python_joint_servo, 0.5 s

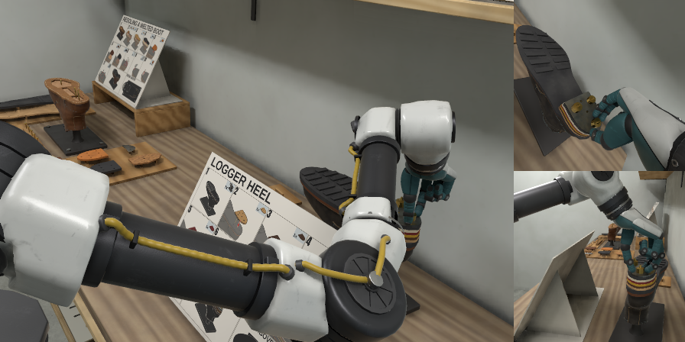R joints 22 63 82 49 -73 18, 471 -634 237, -1 -1 -100, 91 -42 0, 19, tips 14 30 124, 24 64 125, 6 64 125, -10 42 60, -22 41 54. Torso joints 405. Base. Camera -270 -427 658, 89 9 -44, 12 -99 4
arm.servo_j([0.381, 1.093, 1.438, 0.847, -1.268, 0.306])
arm.gripper.move(0.019)
arm.move_thumb(0.014, 0.030, 0.124)
arm.move_index(0.024, 0.064, 0.125)
arm.move_middle(0.006, 0.064, 0.125)
arm.move_ring(-0.010, 0.042, 0.060)
arm.move_little(-0.022, 0.041, 0.054)
torso.move(0.405)
base.move(0.000, 0.000, 0.000)

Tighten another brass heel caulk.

arm.servo_j([0.759, 1.018, 1.006, 1.184, -1.480, -0.747])
arm.gripper.move(0.020)
arm.move_thumb(0.014, 0.029, 0.124)
arm.move_ring(-0.010, 0.041, 0.065)
arm.move_little(-0.021, 0.039, 0.059)
